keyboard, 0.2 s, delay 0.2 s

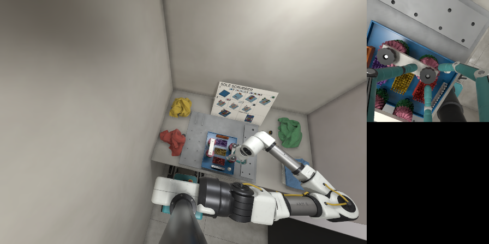R 335 1002 177, 0 100 0, -29 0 -96, 46, tips 0 -30 199, 25 15 199, -26 15 199. Base. Camera 1910, -1 91 40, 100 1 0

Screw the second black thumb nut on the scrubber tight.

> x26 thumb 0 6 0 index -5 -3 0 middle 5 -3 0
